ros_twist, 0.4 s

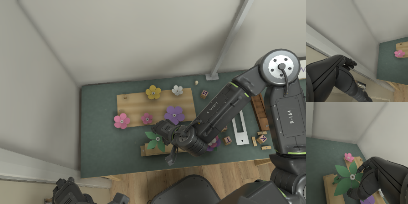R 394 4 161, -2 9 -100, 98 21 0, 27, tips 12 12 104, 13 66 105, 5 37 58, -8 34 52, -18 34 47. L 328 268 388, 0 0 -100, -94 -34 0, 81, tips 13 10 103, 18 -89 104, 3 -90 105, -11 -90 102, -24 -88 86. Base. Camera 246 120 979, 32 -19 -93, -51 -86 0

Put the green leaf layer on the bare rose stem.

right_twist: {linear: {x: -0.001, y: 0.048, z: -0.075}, angular: {x: -0.02, y: 0.01, z: -0.02}}
right_gripper: {position: 0.012}
right_thumb: {thumb_x: 0.000, thumb_y: 0.000, thumb_z: 0.000}
right_index: {index_x: 0.000, index_y: 0.000, index_z: 0.000}
right_middle: {middle_x: 0.000, middle_y: 0.000, middle_z: 0.000}
right_ring: {ring_x: 0.000, ring_y: 0.000, ring_z: 0.000}
right_little: {little_x: 0.000, little_y: 0.000, little_z: 0.000}
left_twist: {linear: {x: 0.001, y: 0.001, z: 0.000}, angular: {x: 0.00, y: 0.00, z: 0.00}}
left_gripper: {position: 0.081}
left_thumb: {thumb_x: 0.000, thumb_y: 0.000, thumb_z: 0.000}
left_index: {index_x: 0.000, index_y: 0.000, index_z: 0.000}
left_middle: {middle_x: 0.000, middle_y: 0.000, middle_z: 0.000}
left_ring: {ring_x: 0.000, ring_y: 0.000, ring_z: 0.000}
left_little: {little_x: 0.000, little_y: 0.000, little_z: 0.000}
cmd_vel: {linear: {x: 0.000, y: 0.000}, angular: {z: 0.000}}
